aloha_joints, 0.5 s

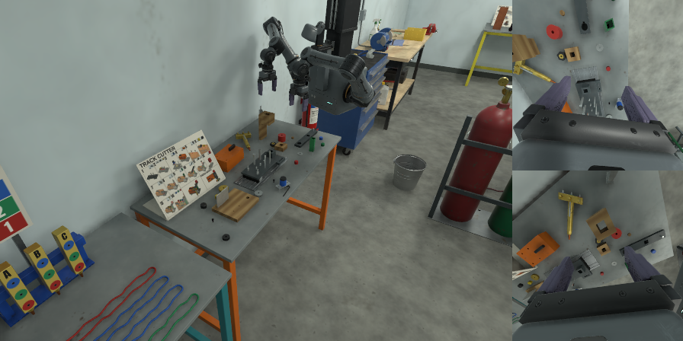R joints -14 141 48 129 -67 51 79, 340 -218 350, 0 0 -100, -100 0 0, 94. L joints 133 19 -90 119 -81 42 -166, 320 31 331, 0 0 -100, 0 100 0, 94. Torso joints 405. Base. Camera 1534 1258 1079, -49 -66 -57, -80 60 -1
[2.313, 0.329, -1.570, 2.079, -1.411, 0.729, -2.901, 1.00, -0.236, 2.460, 0.836, 2.250, -1.173, 0.883, 1.372, 1.00, 0.405, 0.000, 0.000, 0.000]

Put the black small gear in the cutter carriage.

[2.312, 0.329, -1.569, 2.080, -1.409, 0.728, -2.898, 1.00, -0.235, 2.462, 0.835, 2.250, -1.176, 0.884, 1.369, 1.00, 0.405, 0.049, 0.020, -0.307]
